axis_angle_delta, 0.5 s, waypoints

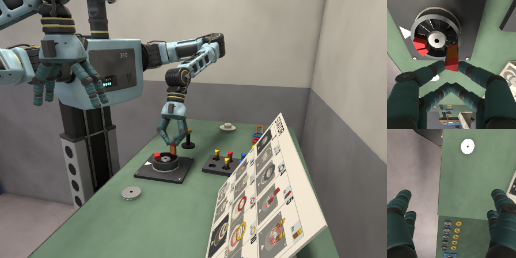R 341 -304 321, 0 0 -100, 88 47 0, 112, tips 19 -66 131, 19 66 131, -19 66 131, -19 -66 131. L 367 0 116, 14 -38 -91, 94 35 0, 13, tips 18 15 130, 19 -15 131, -19 -5 127, -19 6 127. Base. Camera 867 -594 451, -53 77 -35, 82 57 0

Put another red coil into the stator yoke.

right position: 0.0 0.0 0.0; rotation: -0.96 -0.29 0.00 0.1; thumb: 0.0 0.0 0.0; index: 0.0 0.0 0.0; middle: 0.0 0.0 0.0; ring: 0.0 0.0 0.0
left position: -0.1 0.0 -3.2; gripper: 0.0; thumb: 0.0 -1.5 -0.6; index: 0.0 2.3 -1.1; middle: 0.0 1.3 -0.7; ring: 0.0 -1.2 -0.6
base: 0.0 0.0 0.0
